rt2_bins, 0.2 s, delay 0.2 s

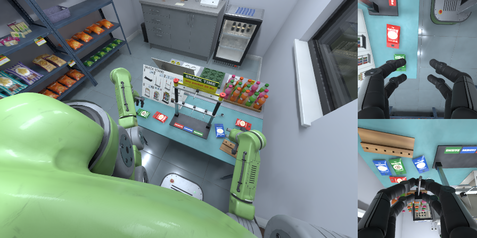R 483 -152 263, 50 5 -86, -3 100 4, 0, tips 19 -8 144, 18 2 141, -18 15 146, -18 -11 145. L 404 463 288, 0 0 -100, -100 0 0, 45, tips 18 31 146, 18 -30 146, -18 -30 146, -18 30 146. Base. Camera 94 28 921, 47 21 -86, 40 -92 0

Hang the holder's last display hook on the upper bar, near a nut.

0 129 153 151 128 128 128 255 128 128 128 128 128 128 128 128 128 128 128 128 128 128 128 128 128 128 164 128 128 128 128 128 128 128 128 128 128 128 128 128 128 128
